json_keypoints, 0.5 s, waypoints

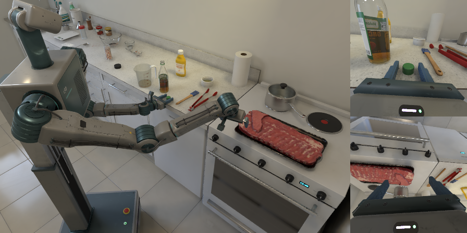R 833 -18 1111, 33 43 -84, -83 56 -4, 110. L 530 475 925, 74 66 -9, 67 -74 0, 52. Camera 529 -861 1854, 2 77 -64, 100 -5 -3
{"right": {"points": [792.6, -69.2, 1212.1, 886.2, -54.2, 1114.0, 778.8, 18.9, 1108.8]}, "left": {"points": [440.8, 395.2, 935.4, 553.9, 448.0, 924.3, 505.5, 502.0, 924.7]}}

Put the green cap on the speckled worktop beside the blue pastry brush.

{"right": {"points": [792.6, -69.3, 1212.1, 886.2, -54.2, 1113.9, 778.8, 18.8, 1108.9]}, "left": {"points": [431.5, 387.6, 943.5, 544.7, 440.4, 932.6, 496.3, 494.4, 932.9]}}
